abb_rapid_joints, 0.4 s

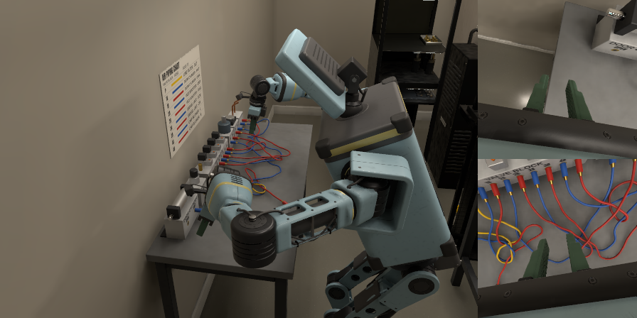R joints 100 72 -63 104 83 -94 30, 499 -430 188, 18 0 -98, 1 -100 0, 28. L joints 118 49 -97 117 66 -76 73, 527 209 136, 41 0 -91, 0 -100 0, 28. Torso joints 417. Base. Camera 158 1127 916, 22 -85 -48, -97 -23 -4
T_ROB_R: MoveAbsJ [99.7,71.5,-63.2,104.0,82.6,-93.9,29.7], vmax, fine, tool0;
T_ROB_R: g_MoveTo 28.4;
T_ROB_L: MoveAbsJ [118.1,48.7,-97.4,117.2,66.1,-76.1,72.6], vmax, fine, tool0;
T_ROB_L: g_MoveTo 28.3;
Set_torso [417.3];
Set_base [0.0,0.0,0.0];

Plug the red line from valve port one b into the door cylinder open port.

T_ROB_R: MoveAbsJ [99.5,71.7,-63.1,103.7,83.0,-93.6,27.3], vmax, fine, tool0;
T_ROB_L: MoveAbsJ [118.3,49.2,-97.2,116.7,67.6,-76.4,71.4], vmax, fine, tool0;
Set_base [0.0,-0.4,0.0];
